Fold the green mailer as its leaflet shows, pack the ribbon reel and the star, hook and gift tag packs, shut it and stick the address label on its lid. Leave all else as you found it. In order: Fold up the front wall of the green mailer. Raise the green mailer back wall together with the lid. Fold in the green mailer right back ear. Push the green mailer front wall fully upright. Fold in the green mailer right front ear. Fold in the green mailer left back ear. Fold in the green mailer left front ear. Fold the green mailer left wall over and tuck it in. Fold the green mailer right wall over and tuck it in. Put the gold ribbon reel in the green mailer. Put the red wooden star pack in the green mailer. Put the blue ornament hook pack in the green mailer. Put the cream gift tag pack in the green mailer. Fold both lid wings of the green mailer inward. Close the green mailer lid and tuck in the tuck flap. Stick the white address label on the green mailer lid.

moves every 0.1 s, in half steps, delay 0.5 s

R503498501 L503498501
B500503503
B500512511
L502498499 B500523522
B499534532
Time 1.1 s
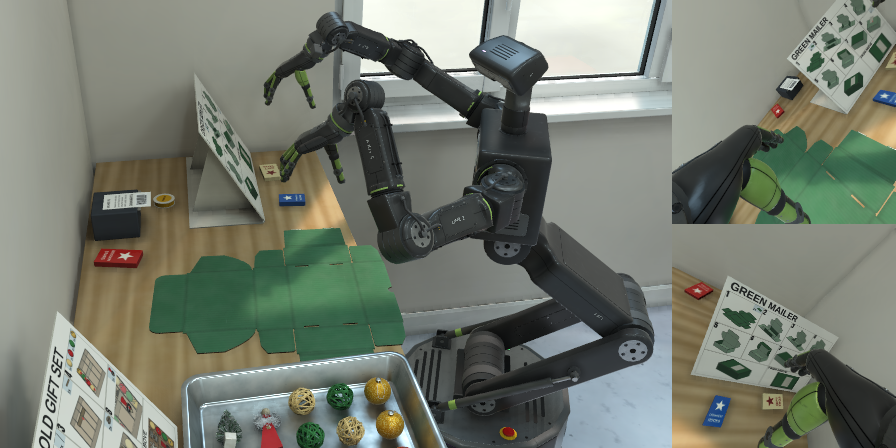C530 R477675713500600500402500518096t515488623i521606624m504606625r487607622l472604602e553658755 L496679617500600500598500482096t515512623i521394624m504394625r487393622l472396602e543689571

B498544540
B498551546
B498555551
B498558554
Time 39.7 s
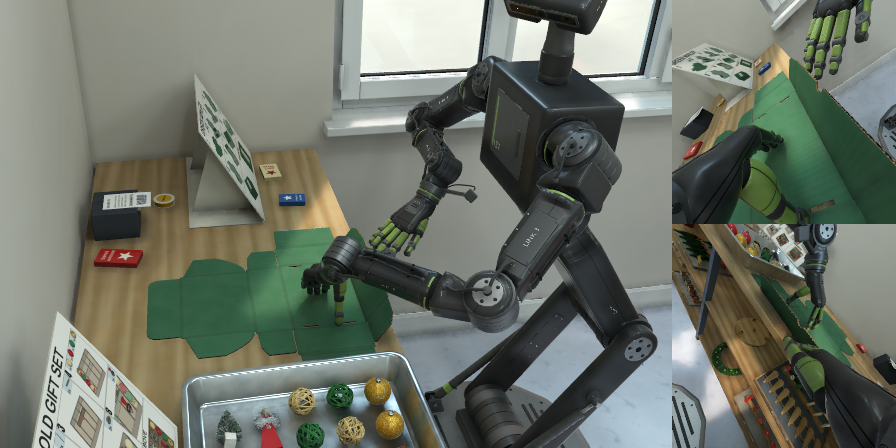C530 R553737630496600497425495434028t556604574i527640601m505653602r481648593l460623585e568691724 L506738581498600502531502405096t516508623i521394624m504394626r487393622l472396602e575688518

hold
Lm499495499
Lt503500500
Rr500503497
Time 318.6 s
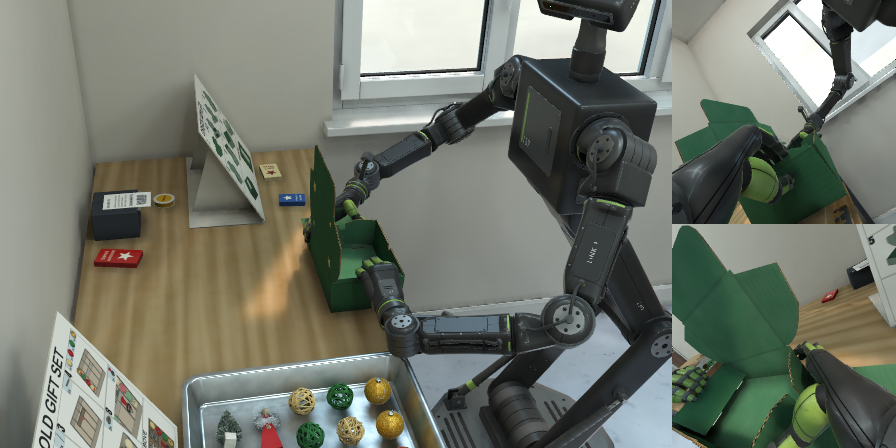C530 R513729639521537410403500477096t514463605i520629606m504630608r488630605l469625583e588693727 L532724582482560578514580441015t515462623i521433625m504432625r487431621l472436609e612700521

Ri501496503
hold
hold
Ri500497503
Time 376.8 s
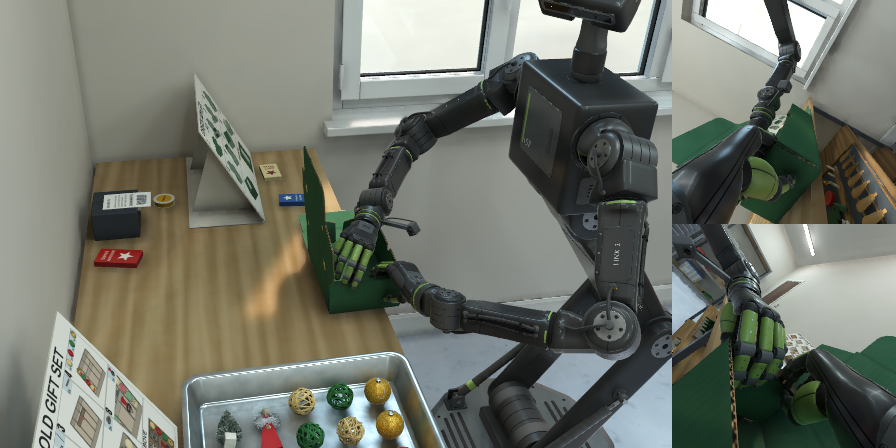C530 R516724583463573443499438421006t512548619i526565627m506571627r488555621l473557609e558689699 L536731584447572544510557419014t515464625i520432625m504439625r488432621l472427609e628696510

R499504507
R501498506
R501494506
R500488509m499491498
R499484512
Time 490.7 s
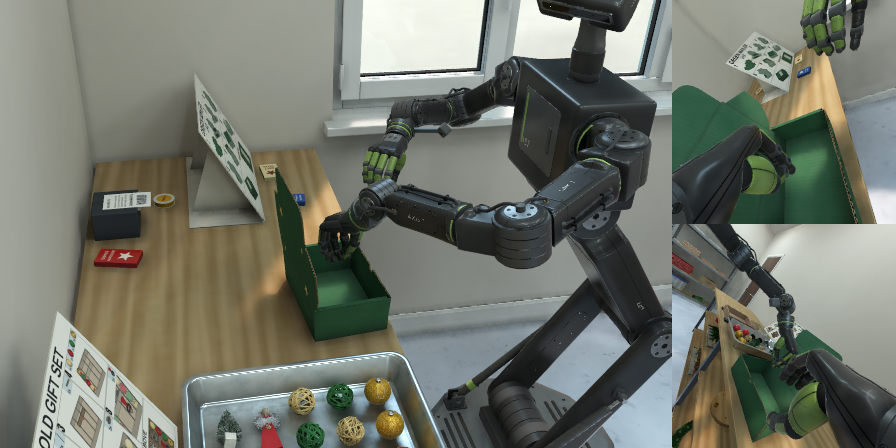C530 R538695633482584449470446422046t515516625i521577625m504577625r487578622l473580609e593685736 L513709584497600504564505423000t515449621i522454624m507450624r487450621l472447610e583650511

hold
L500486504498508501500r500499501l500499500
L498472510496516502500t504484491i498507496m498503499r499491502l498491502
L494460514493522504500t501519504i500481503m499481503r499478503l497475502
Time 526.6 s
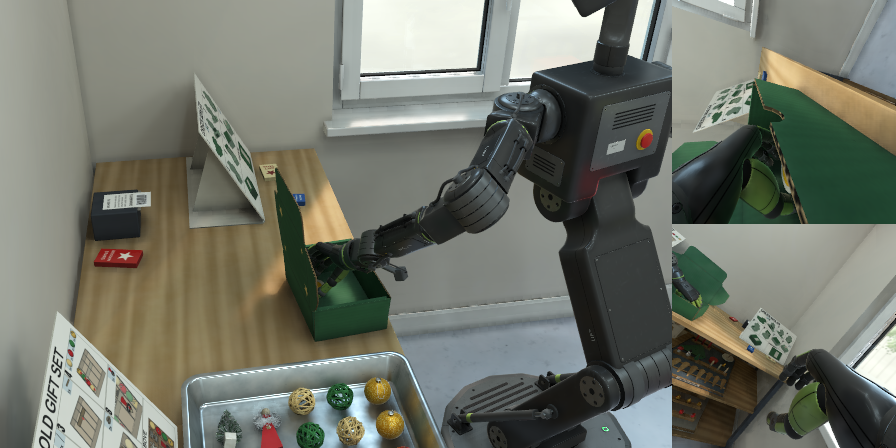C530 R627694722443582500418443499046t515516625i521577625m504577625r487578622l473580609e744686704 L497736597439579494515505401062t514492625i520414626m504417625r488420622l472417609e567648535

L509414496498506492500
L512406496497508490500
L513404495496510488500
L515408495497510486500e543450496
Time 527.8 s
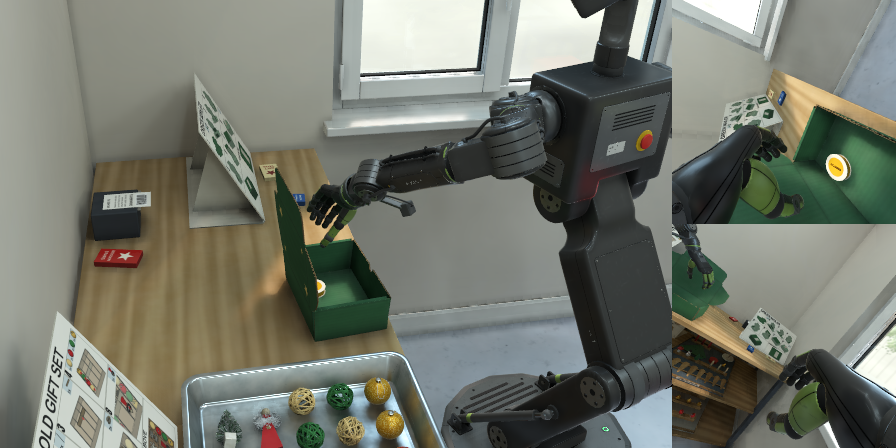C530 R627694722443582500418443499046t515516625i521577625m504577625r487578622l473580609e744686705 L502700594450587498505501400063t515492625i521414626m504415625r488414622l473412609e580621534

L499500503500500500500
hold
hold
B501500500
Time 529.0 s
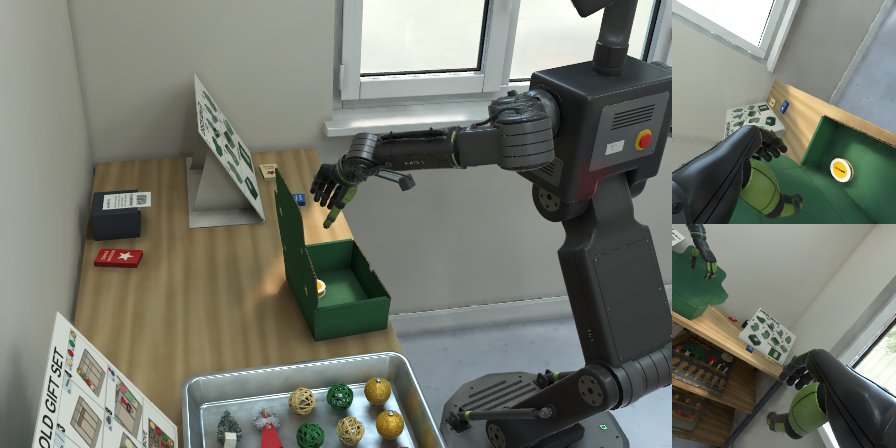C530 R626693723443582500418443499046t515516625i521577625m504577625r487578622l473580609e742686708 L504687592459591501500501400063t515492625i521414626m504415625r488414622l473412609e582618537

B556492500
B551493500
B542495500
B532496500
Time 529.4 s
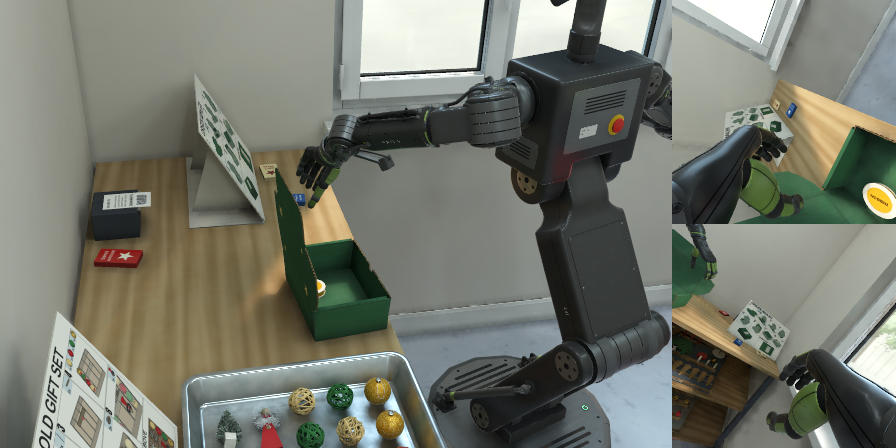C530 R616694746443582500418443499046t515516625i521577625m504577625r487578622l473580609e733686728 L494688616459591500500500400063t515492625i521414626m504415625r488414622l473412609e572618558

B520497500
B508500500
B503508500
B506521500
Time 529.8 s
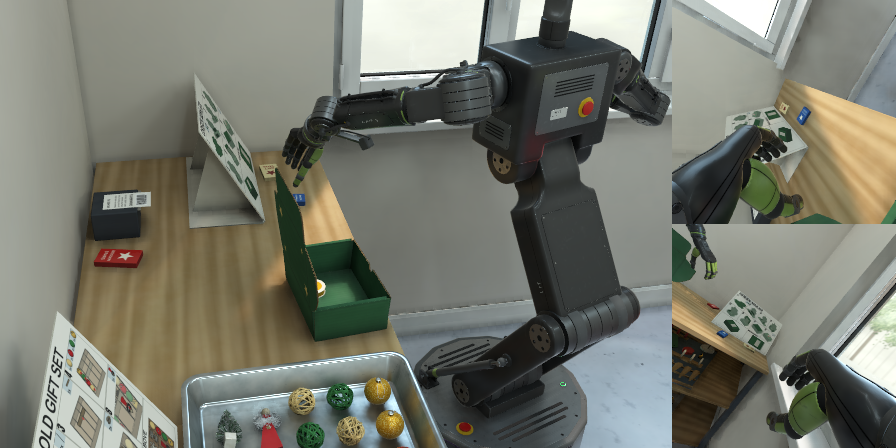C530 R608694767443582499418443499046t515516625i521577625m504577625r487578622l473580609e725686751 L486687636459591500500500400063t515492625i521414626m504415625r488414622l473412609e564618581

B512534500
B516545499
B518550499
B519551500
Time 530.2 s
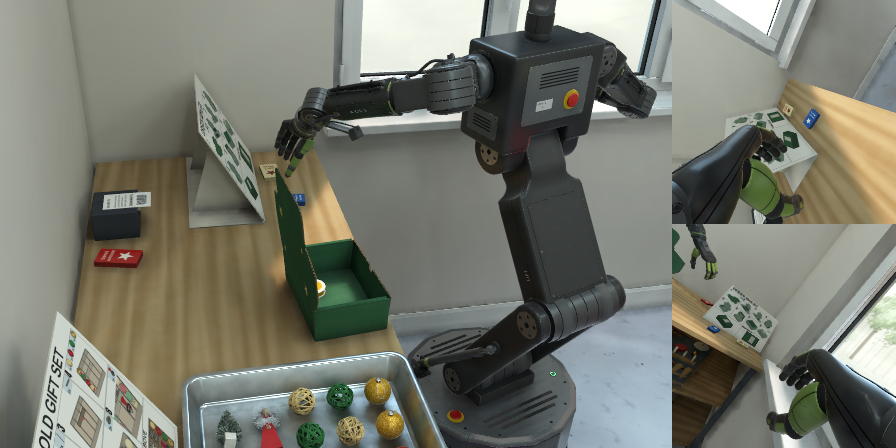C530 R603694779443582499418443499046t515516625i521577625m504577625r487578622l473580609e721686760 L481687648459591500500500400063t515492625i521414626m504415625r488414622l473412609e560619590

B517547500
B514540500
B510529500
B505515500
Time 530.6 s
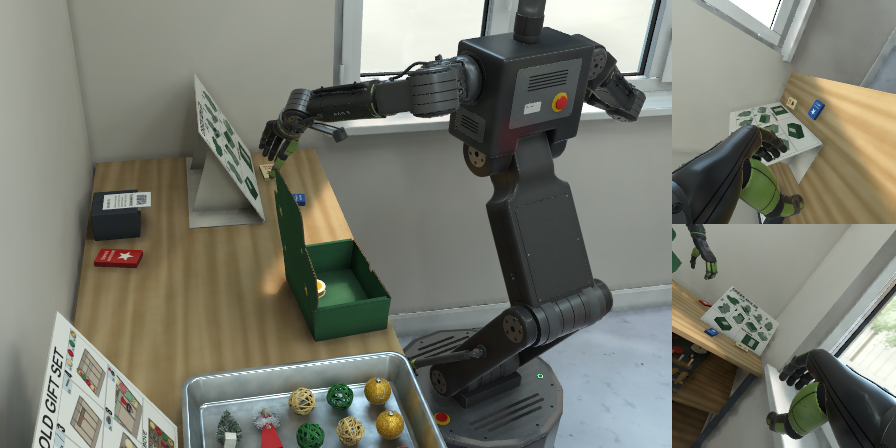C530 R594693775442582500418442499046t515516625i521577625m504577625r487578622l473580609e706687758 L472687644458591500500500400063t515492625i521414626m504415625r488414622l473412609e546619587

hold
hold
hold
hold
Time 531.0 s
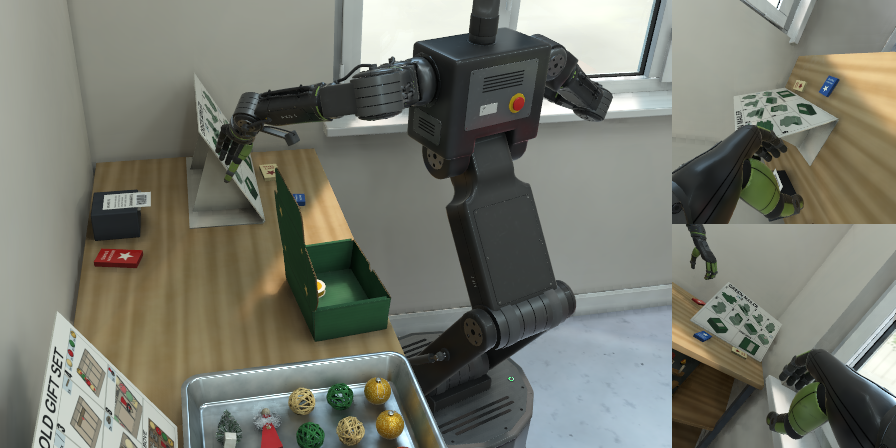C530 R568694771443582500418443499046t515516625i521577625m504577625r487578622l473580609e686686753 L445688641459591500500500400063t515492625i521414626m504415625r488414622l473412609e525618583

hold
hold
hold
hold
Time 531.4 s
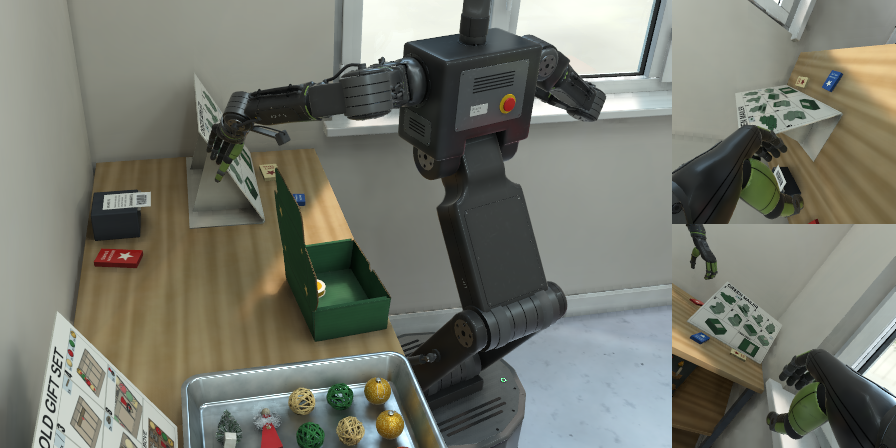C530 R565694770443582500418443500046t515516625i521577625m504577625r487578622l473580609e682686752 L443687640459591500500500400063t515492625i521414626m504415625r488414622l473412609e521618582

hold
L501498502
L496500500499498498500
L489502496498492496500
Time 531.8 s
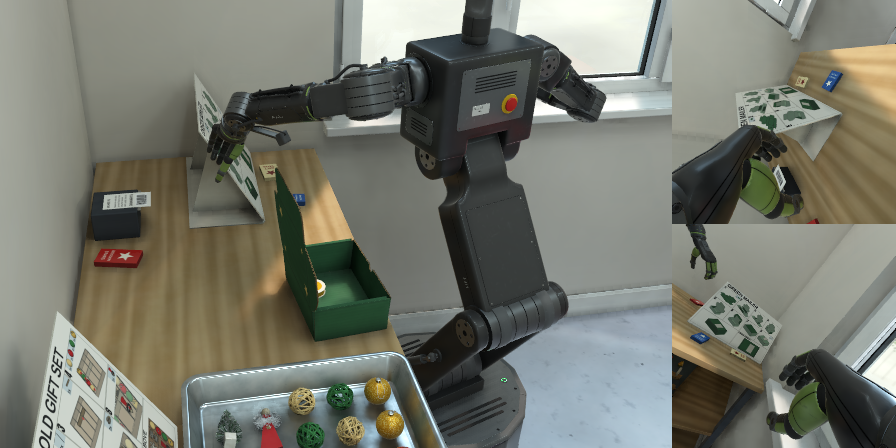C530 R565694770443582500418443499046t515516625i521577625m504577625r487578622l473580609e682686752 L442688640459591500500500400063t515492625i521414626m504415625r488414622l473412609e521618582

L482504491495488494500e485490505
L476504488492484493500
L470506486491480491500e472486512
L465508484492476488500e467488514
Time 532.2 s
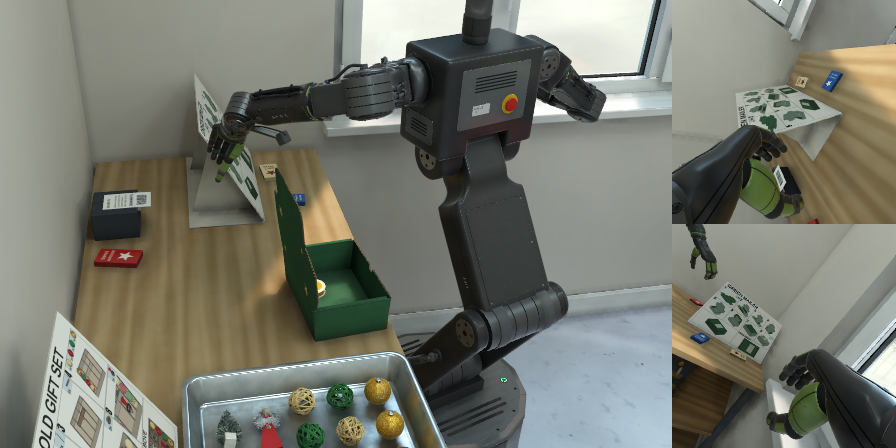C530 R565694770443582500418443499046t515516625i521577625m504577625r487578622l473580609e682686752 L443687640459591500500500400063t515492625i521414626m504415625r488414622l473412609e521618582

L460508482490470489500e462486517
L453510483491466491500
L449512483491464491500e453482526
L444514483491462491500e449488528
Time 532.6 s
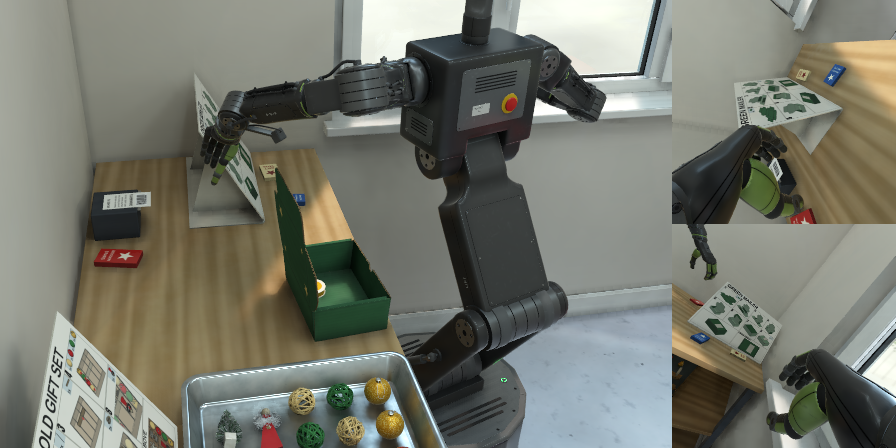C530 R565694770443582500418443499046t515516625i521577625m504577625r487578622l473580609e682686752 L439688637463593494508497400063t515492625i521414626m504415625r488414622l473412609e517616584

L441514485493458495500e447490529
L440516488495456498500e447492533
L440520492496456500500e446496536
L441522494498454501500
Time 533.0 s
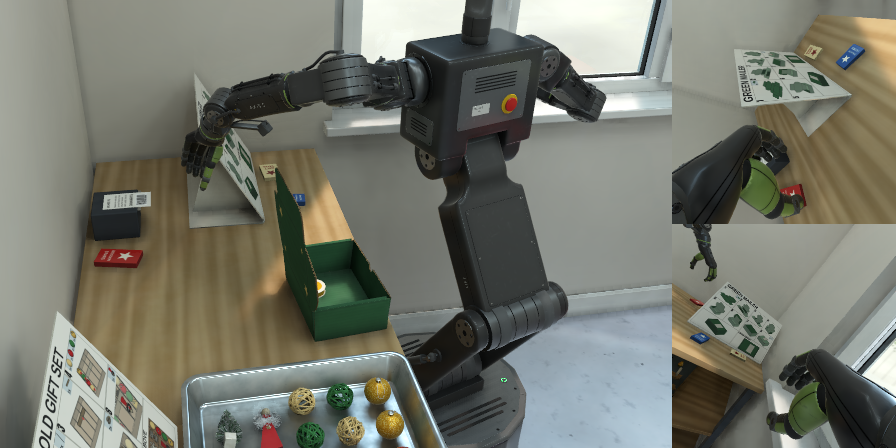C530 R565694770443582500418443499046t515516625i521577625m504577625r487578622l473580609e682686752 L431691633474595481528489405063t515492625i521414626m504415625r488414622l473412609e509613588

L439524495501454502500e445506537
L443530497502456504500
L445534498504458507500
L450536498506458508500
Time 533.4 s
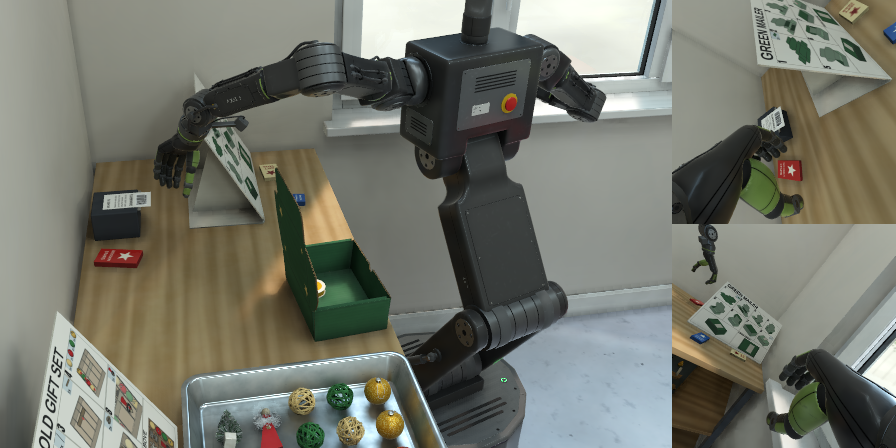C530 R565694770443582500418443499046t515516625i521577625m504577625r487578622l473580609e682686752 L418695629486594470555482419063t515492625i521414626m504415625r488414622l473412609e497611594

L454534498506462508500
L459536498507464510500
L465538497509466509500
L470536495509470509500e474528524
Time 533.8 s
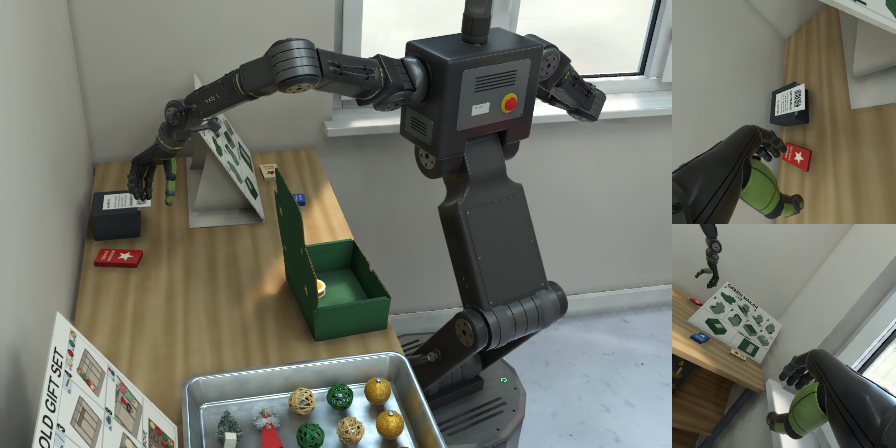C530 R565694770443582500418443499046t515516625i521577625m504577625r487578622l473580609e682686752 L406701627497595468579482442063t515492625i521414626m504415625r488414622l473412609e485613602

L474534493509472509500
L479530495508476507500
L484524495505480506500e483522515
L488522495505484506500
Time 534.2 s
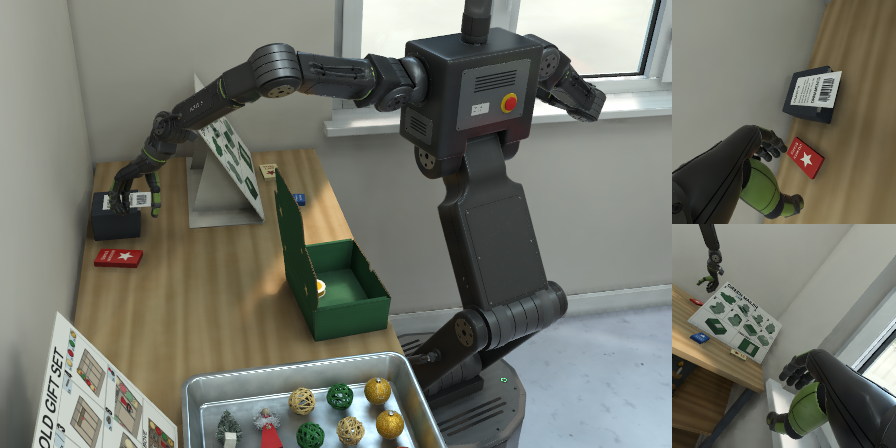C530 R565694770443582500418443499046t515516625i521577625m504577625r487578622l473580609e682686752 L396708627501596471592488464063t515492625i521414626m504415625r488414622l473412609e476618609

L492518497504488504500
L495512498504492503500
L499504498501494502500
hold
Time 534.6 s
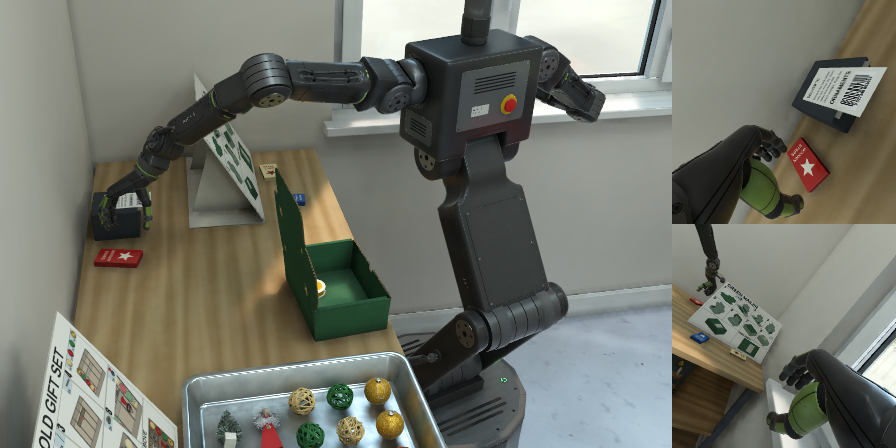C530 R565694770443582500418443499046t515516625i521577625m504577625r487578622l473580609e682686753 L389718626501598479599496487063t515492625i521414626m504415625r488414622l473412609e472625613

hold
hold
hold
hold
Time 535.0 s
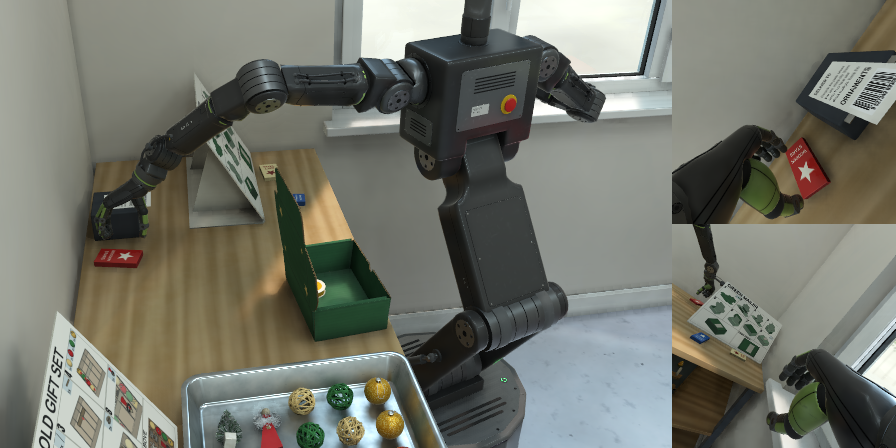C530 R565694770443582500418443499046t515516625i521577625m504577625r487578622l473580609e682686753 L387722625500598482600499496063t515492625i521414626m504415625r488414622l473412609e469628615

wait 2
L499502498t500513500i500488500m500487500r500487500l500492497
L493506499t500522497i500477496m500475498r500475498l499480491
L487512502501500502500t500522496i500478496
L484516504
L483520502
L485524501
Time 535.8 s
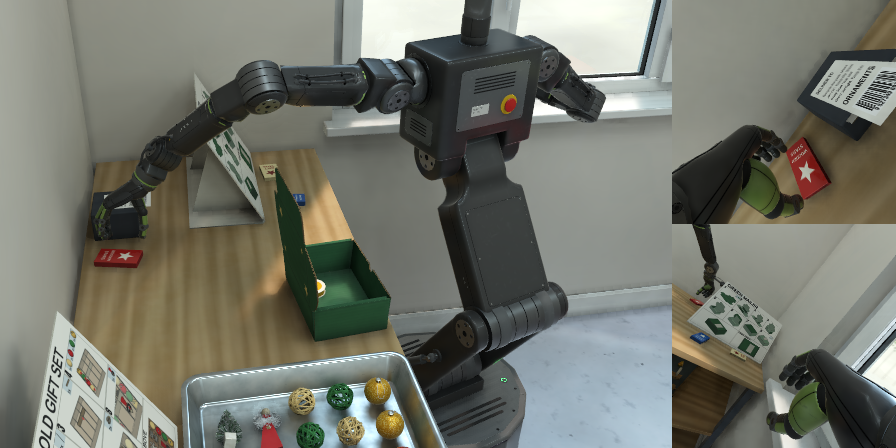C530 R565694770443582500418443499046t515516625i521577625m504577625r487578622l473580609e682686753 L387722625500598482600500498063t515492625i521414626m504415625r488414622l473412609e469629615

L492526502l500499499
L497526504500502500500
L500528500
L500528500l500497498
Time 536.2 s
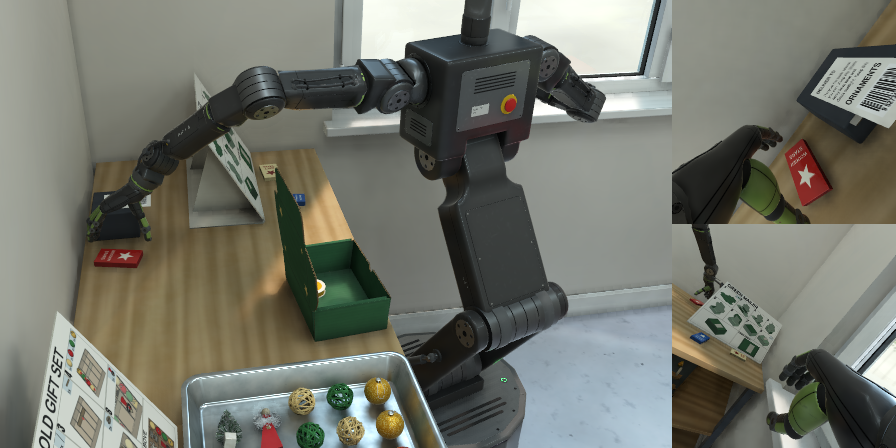C530 R565694770443582500418443499046t515516625i521577625m504577625r487578622l473580609e682686753 L384725625499599483600500498096t515515621i521390622m504390623r488390620l471393600e468633616

L500522500
L500514500
Ll500500499
hold
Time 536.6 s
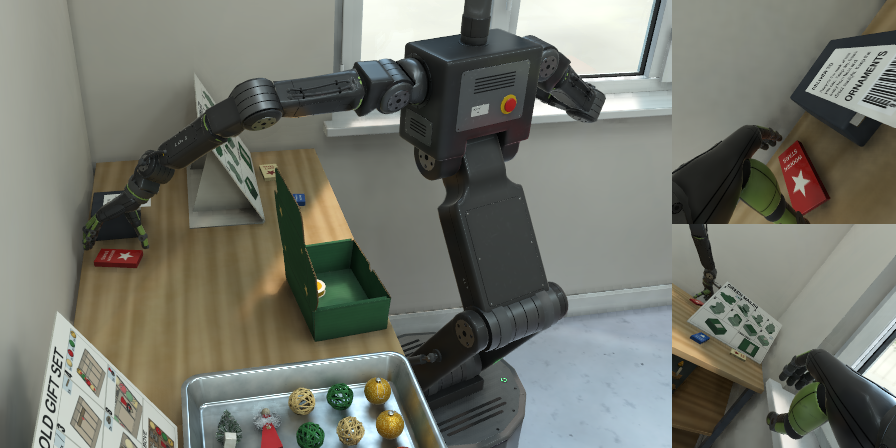C530 R565694770443582500418443499046t515516625i521577625m504577625r487578622l473580609e682686753 L381731625500599483600500497096t515516621i521390622m504390623r488389620l472393601e466639618

hold
Ll499497498
L503498501
L503502501
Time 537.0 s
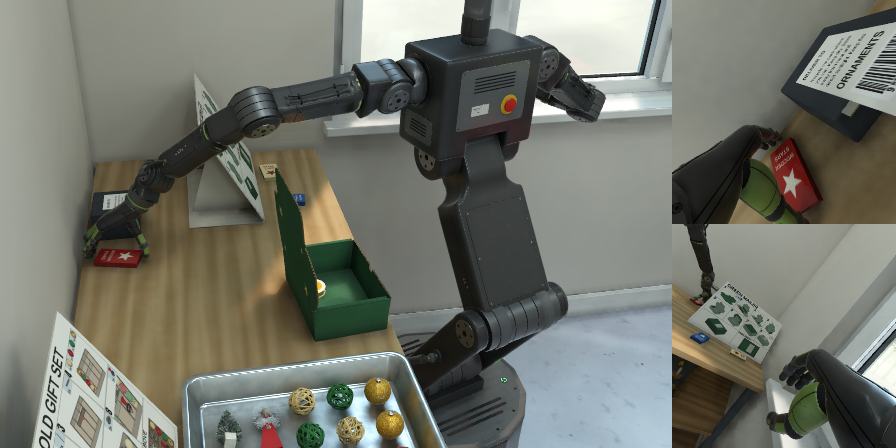C530 R565694770443582500418443499046t515516625i521577625m504577625r487578622l473580609e682686753 L381737625500599483600500497096t515517621i521390622m504390623r488389620l472391599e466644619

L503506501
Ll500499499
hold
hold
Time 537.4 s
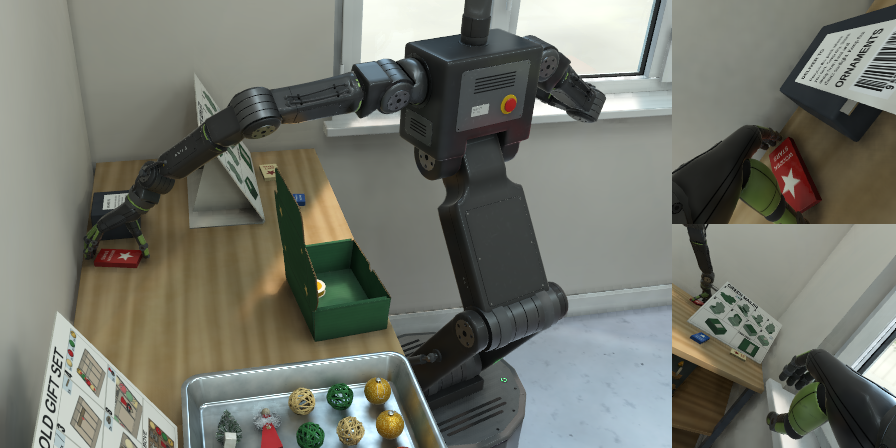C530 R565694770443582500418443499046t515516625i521577625m504577625r487578622l473580609e682686753 L381737625499599483600500497096t515517621i521390622m504390623r488389620l473394601e466644619

Lt500488503i500514503m500512502r500513502l500511506
Ll500511506
Lt500490503i500510503l500510505
Lt500505499m500501501r500501500
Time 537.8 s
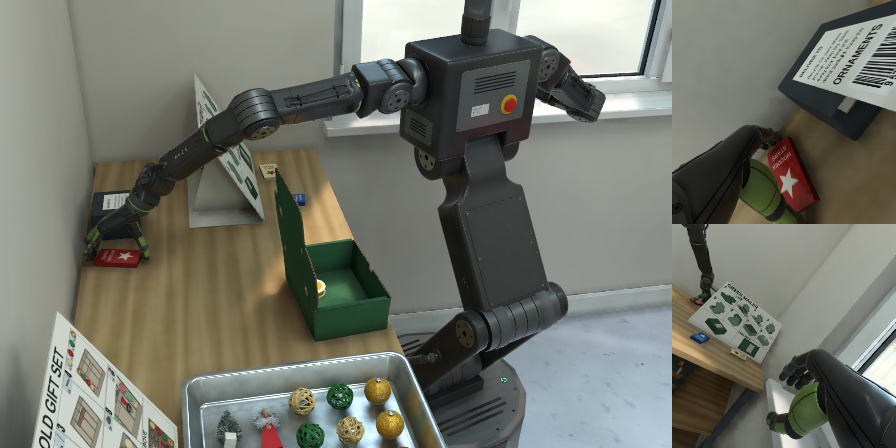C530 R565694770443582500418443499046t515516625i521577625m504577625r487578622l473580609e682686753 L381738625499599483600500497096t515517621i521390622m504390623r488389620l472391599e466645620

Lt500496501i500507501m500501500r500501500
Lt501487503i500511502m500503501
Lt501478503i500512501m500506500r500503501l499497499
Lt501480503r500504501
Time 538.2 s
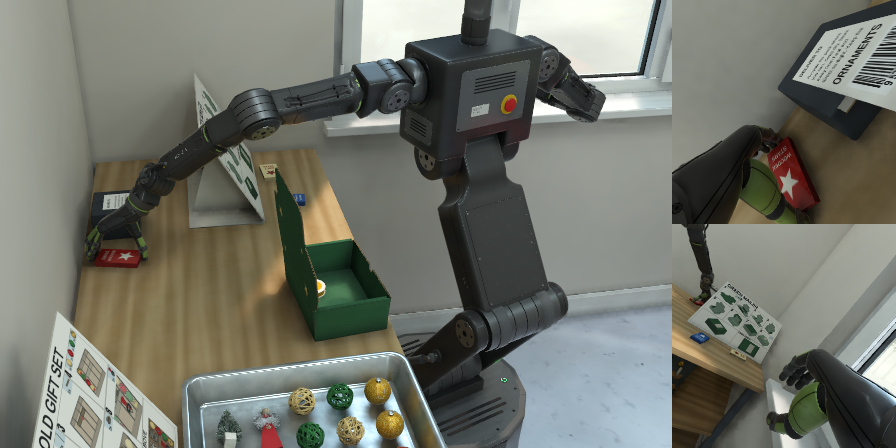C530 R565694770443582500418443499046t515516625i521577625m504577625r487578622l473580609e682686753 L381738625499599483600500497096t515511623i521399624m504398625r488399621l473403606e466645620

Lt500476505i500517501m500511500l499502501
Li500518501r500503500
Lm500510500
Li500515501m500508500
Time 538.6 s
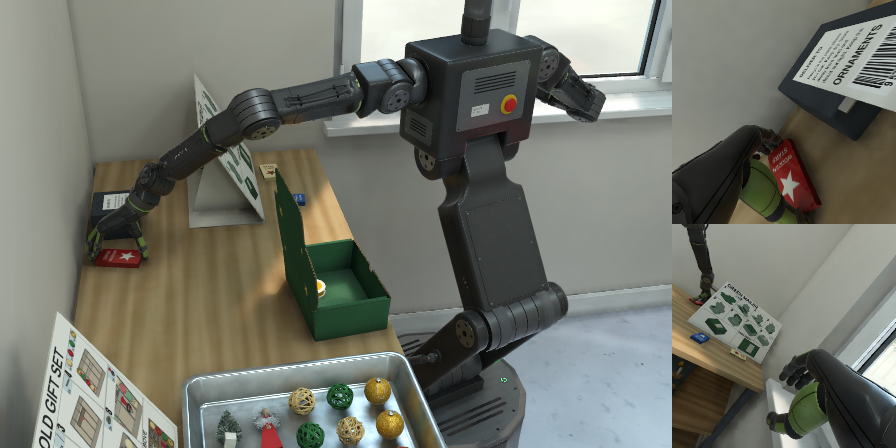C530 R565694770443582500418443499046t515516625i521577625m504577625r487578622l473580609e682686753 L381738625499599483600500497096t515512622i521401625m504400625r488400621l473408608e466645620

hold
L503496501
L503488501
L503476501
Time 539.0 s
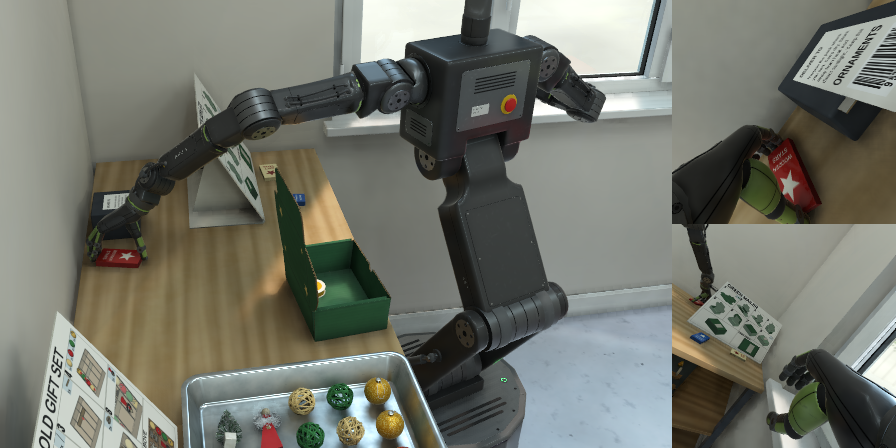C530 R565694770443582500418443499046t515516625i521577625m504577625r487578622l473580609e682686753 L381738625500599483600500497095t515512623i521403625m504402625r488402622l472409609e466645619

L504462500
L507456501
L509456500
L513458500t502476505i499514501r500502500
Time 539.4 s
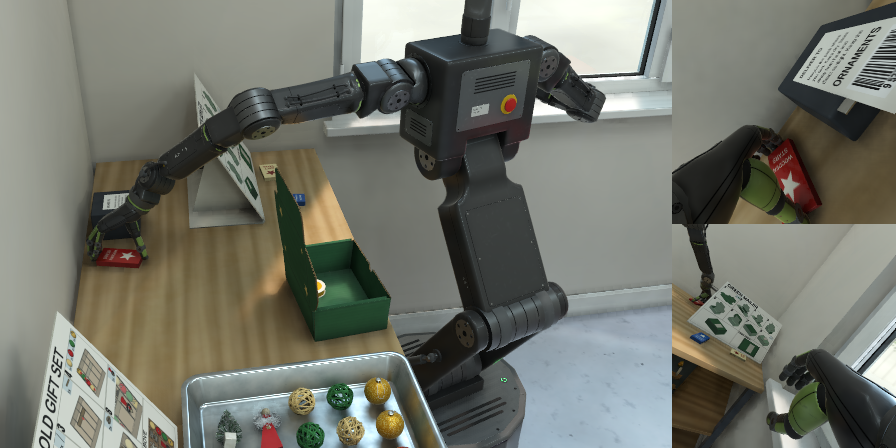C530 R565694770443582500418443499046t515516625i521577625m504577625r487578622l473580609e682686753 L381738625500599483600500497095t514512623i521403625m504402625r488402622l472410609e466645619

L517462498
L519468497
L517476498
L513484498t499476505r500503500
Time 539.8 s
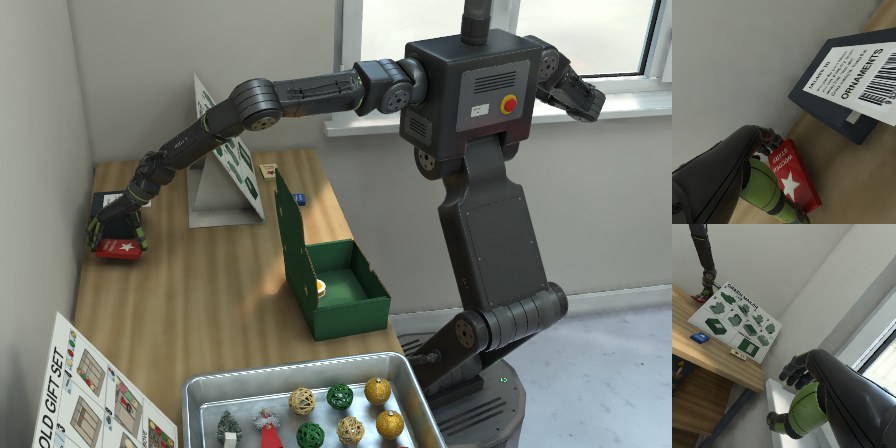C530 R565694770443582500418443499046t515516625i521577625m504577625r487578622l473580609e682686753 L382730625499599483600500497095t514512623i521403625m504402625r488402622l472410609e466639618

hold
hold
hold
hold
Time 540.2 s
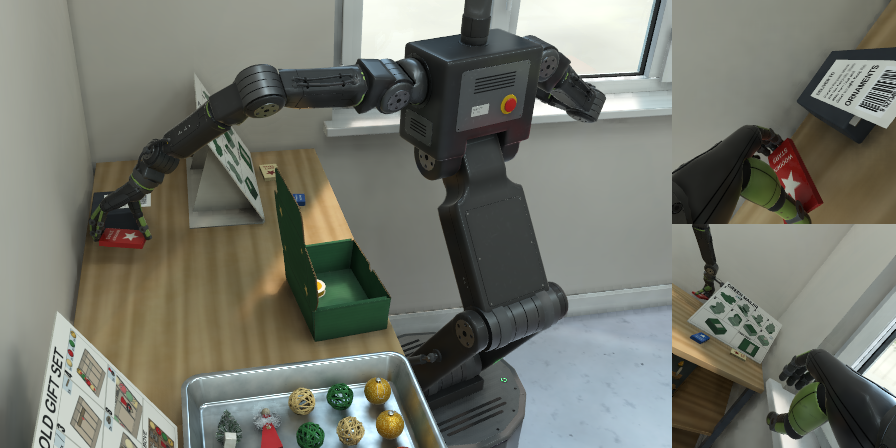C530 R565694770443582500418443499046t515516625i521577625m504577625r487578622l473580609e682686753 L385723625499599483600500497095t516512623i521403625m504402625r487402621l472410609e469631616

L504496503t498476505
L506490504500502500500
L510480506500508500500
L516470510501514502500
L524462512500522500500e521466483
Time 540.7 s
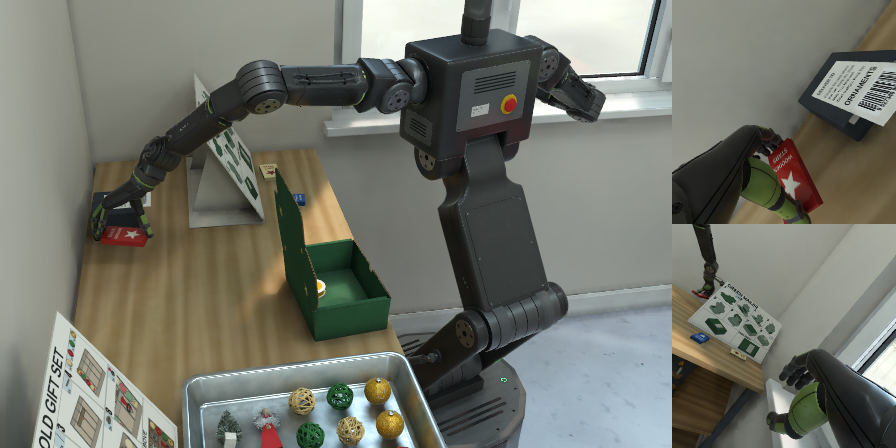C530 R565694770443582500418443499046t515516625i521577625m504577625r487578622l473580609e682686753 L386722624499599483600500497095t516512623i521403625m504402625r487403621l472410609e469629615

L530456512500526500500
L535456512500528500500e531464473
L538460510500526500500
L538462510500526500500e535474471
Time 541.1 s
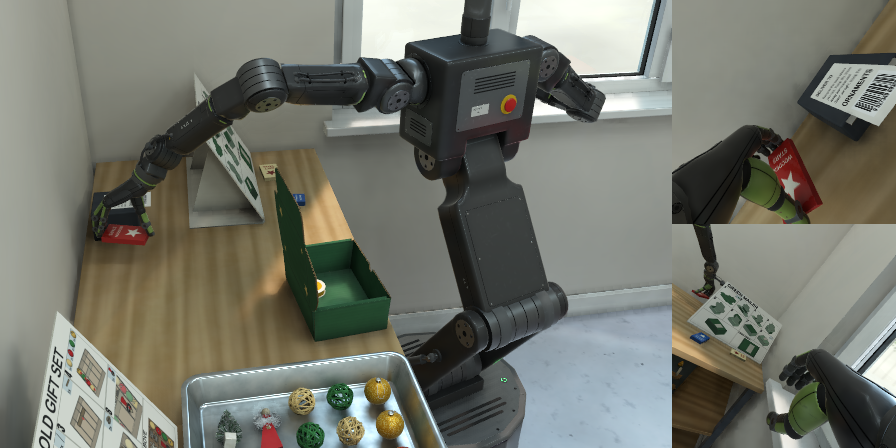C530 R565694770443582500418443499046t515516625i521577625m504577625r487578622l473580609e682686753 L387721625499599483600500494095t515512623i521403625m504402625r487403621l472410609e470627615

L539466507499526498500
L540468509501526497500
L542470508500528500500
L545470509500530500500
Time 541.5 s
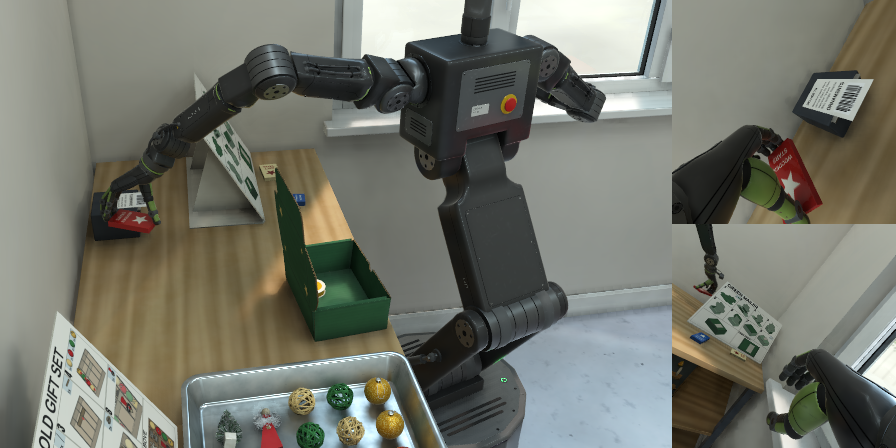C530 R565694770443582500418443499046t515516625i521577625m504577625r487578622l473580609e682686752 L392712628495598483597500476095t515512623i521403625m504402625r487403621l472410609e475618610

L549470509500532500500
L553470511500534500500e549508460
L556470514499536498500
L559472515499538498500e548512467
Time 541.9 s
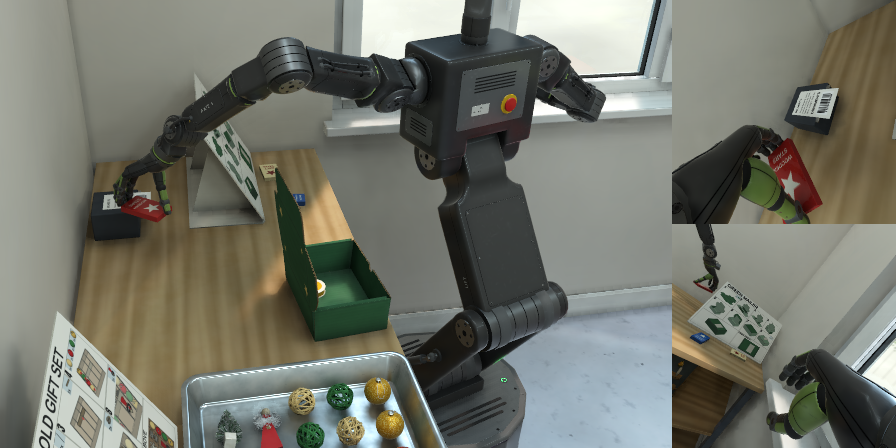C530 R565694770443582500418443499046t515516625i521577625m504577625r487578622l473580609e682686752 L400705629493599484591500458095t514512623i521403625m504402625r487403621l472410609e483613604

L560474517500538500500e546510470
L561474519500540500500e544508476
L562476520499540498500e538504481
L558480522499536498500e531500486
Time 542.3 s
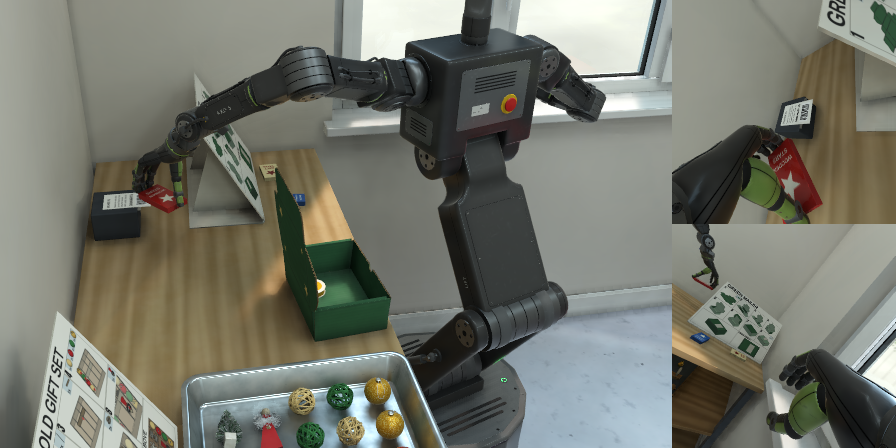C530 R565694770443582500418443499046t515516625i521577625m504577625r487578622l473580609e682686752 L410699631489598487578501438094t514512623i521403625m504402625r487403621l472410609e494614595

L551480521500532500500e525496492
L544482520499528498500
L536484518499522498500r501504501e514494497
L524490512500516500500
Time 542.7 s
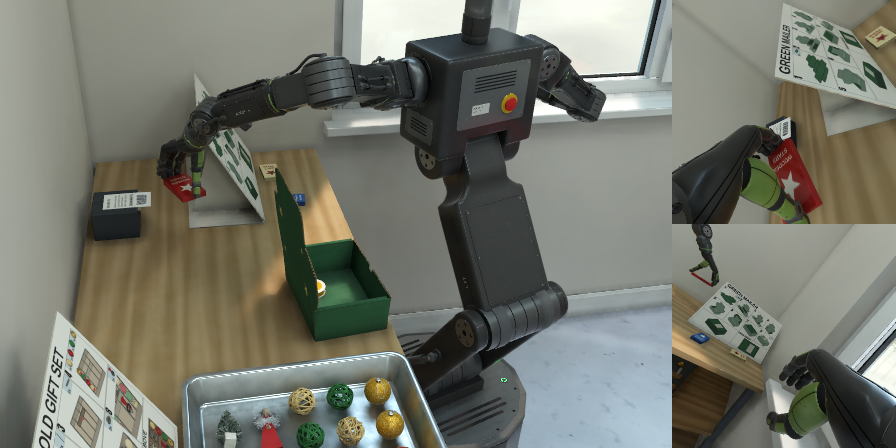C530 R565694770443582500418443499046t515516625i521577625m504577625r487578622l473580609e682686752 L423693634485598490557501418094t514512623i521403625m504402625r487403621l472410609e504616588

hold
L502498504r500502500
L501498502
hold
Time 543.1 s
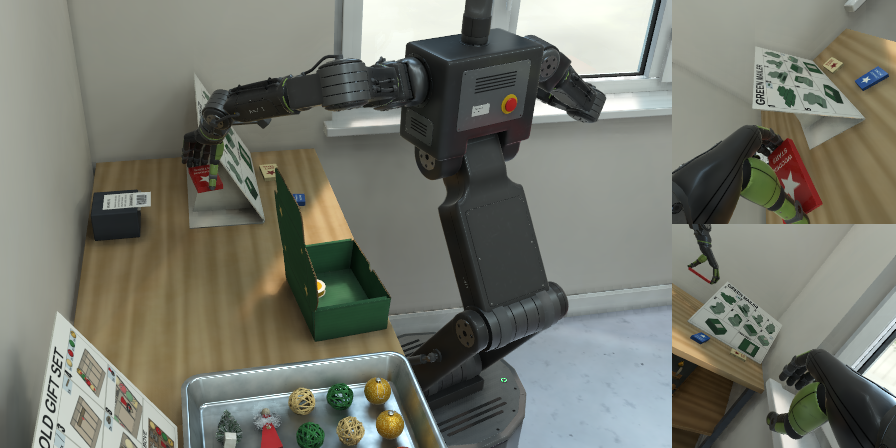C530 R565694770443582500418443499046t515516625i521577625m504577625r487578622l473580609e682686752 L435690639484598494535500406094t514512623i521403625m504402625r487403621l472410609e510616586

hold
B499498500
B496489500
B492477500
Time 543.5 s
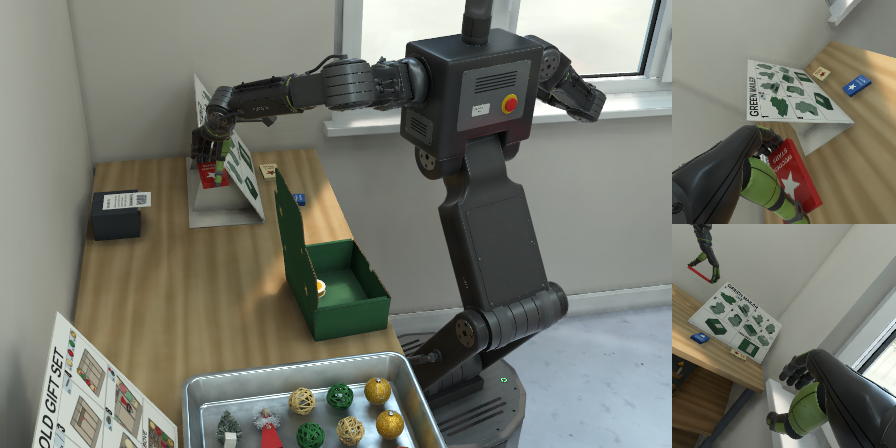C530 R565694770443582500418443499046t515516625i521577625m504577625r487578622l473580609e682686752 L438689640483598495529500404094t515512623i521403625m504402625r488403621l472410609e512615586

B487465500
B483454500
B481447500
B479442500
B479442500
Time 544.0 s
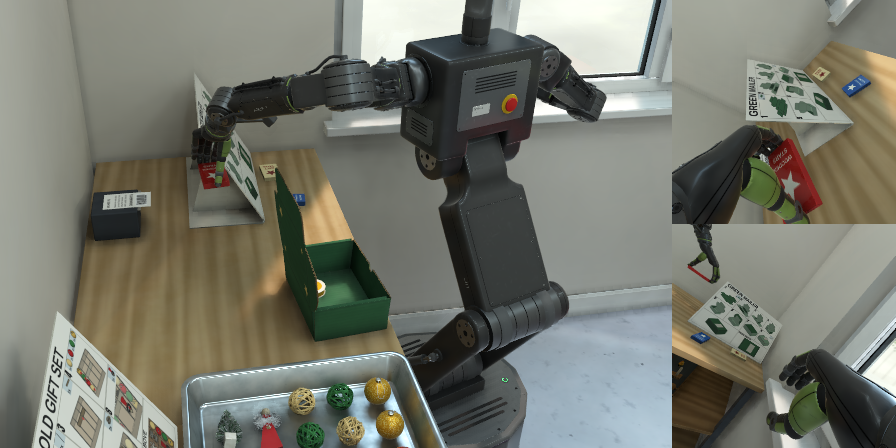C530 R566694770443582500418443499046t515516625i521577625m504577625r487578622l473580609e684686753 L438689640484599495529500404094t514512623i521403625m504402625r488403621l472410609e514615586

B479444500
B481449500
B484457500
B488467500
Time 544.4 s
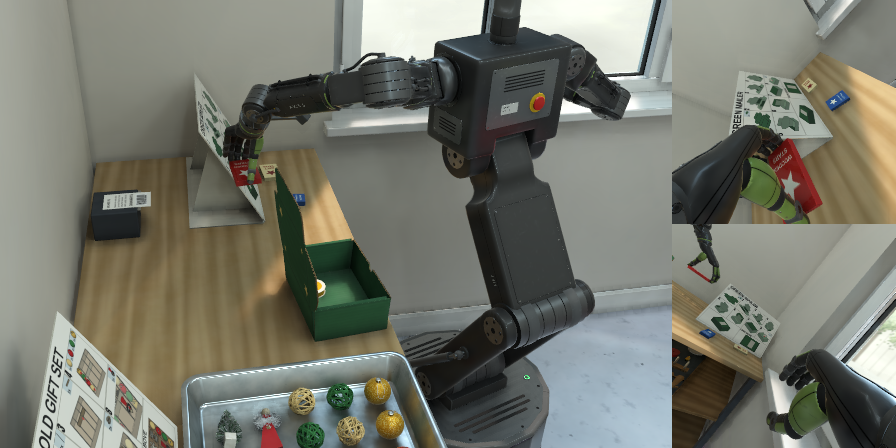C530 R586694774443582500418443500046t515516625i521577625m504577625r487578622l473580609e704686756 L459688644483598495529500404094t514512623i521403625m504402625r488403621l472410609e534615590

B493479500
B497491500
B494501500
B486506500
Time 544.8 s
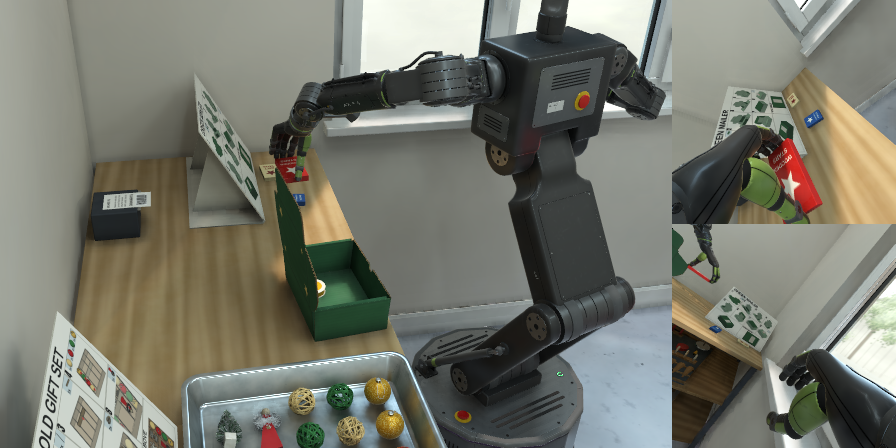C530 R612694779443582500418443499046t515516625i521577625m504577625r487578622l473580609e729686761 L485688649483598495529500404094t514512623i521403625m504402625r488403621l472410609e558616594

B476509500
B465512500
B457515501
B451518501
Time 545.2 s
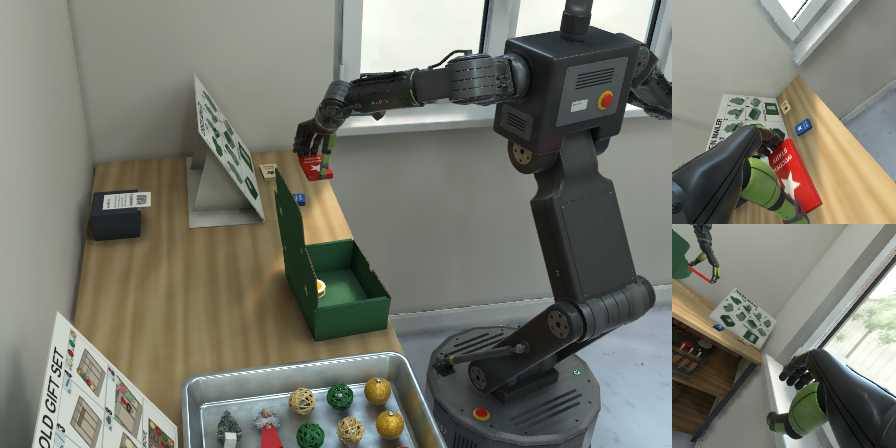C530 R623694781442582500418442499046t515516625i521577625m504577625r487578622l473580609e739686763 L496688651483598495529500404094t515512623i521403625m504402625r488403621l472410609e569616596

B446520500
B443521499
B441522500
B442521500
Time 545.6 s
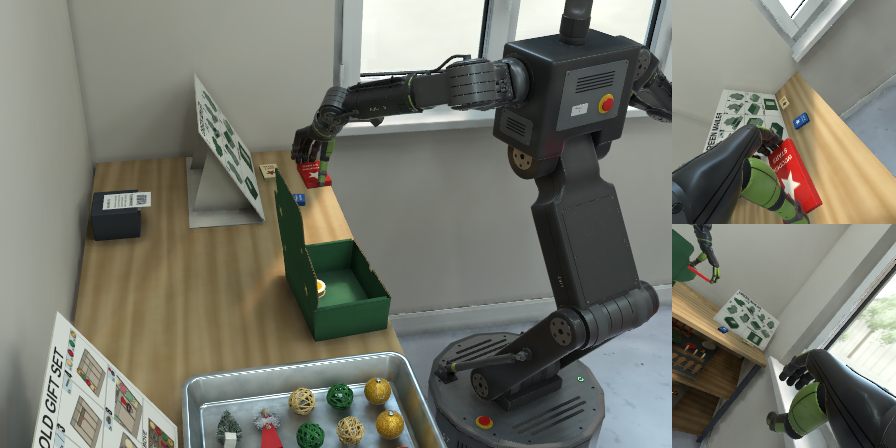C530 R623694771443582499418443500046t515516625i521577625m504577625r487578622l473580609e741686752 L496689641483598495529500404094t514512623i521403625m504402625r488403621l472410609e571615586

B445520500
B450518500
B455516501
B463513500
